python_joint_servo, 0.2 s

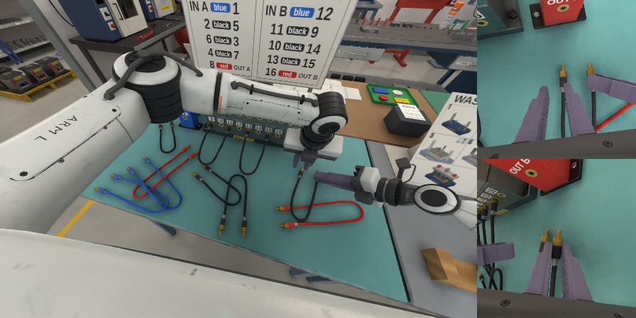R joints 55 74 -86 109 111 -17 25, 483 -215 878, 49 64 -60, -11 -64 -77, 15. L joints 93 -7 -102 75 81 -70 76, 488 -137 927, 26 -12 -96, -17 -98 8, 24. Torso joints 395. Base. Head 10 52. Camera 144 13 1357, 61 11 -79, 17 -98 0
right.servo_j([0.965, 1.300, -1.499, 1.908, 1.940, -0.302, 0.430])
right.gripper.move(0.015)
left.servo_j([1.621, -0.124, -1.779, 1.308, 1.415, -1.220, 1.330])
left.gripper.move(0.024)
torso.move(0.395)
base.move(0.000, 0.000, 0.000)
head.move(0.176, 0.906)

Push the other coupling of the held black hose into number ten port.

right.servo_j([0.964, 1.301, -1.498, 1.908, 1.943, -0.302, 0.427])
right.gripper.move(0.000)
left.servo_j([1.586, -0.163, -1.796, 1.248, 1.401, -1.200, 1.252])
head.move(0.175, 0.905)
